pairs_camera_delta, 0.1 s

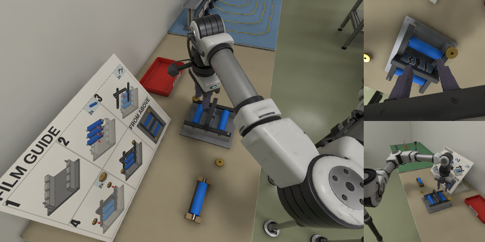R 65 -70 590, 4 57 82, -36 -76 54, 42. Base. Camera 576, -4 -56 -82

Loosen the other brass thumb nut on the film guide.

position x=-5 y=-16 z=+10 rotation rx=+0.9 ry=+13.8 rz=+20.3 | base forward=+0 left=+0 turn_left=+0.0
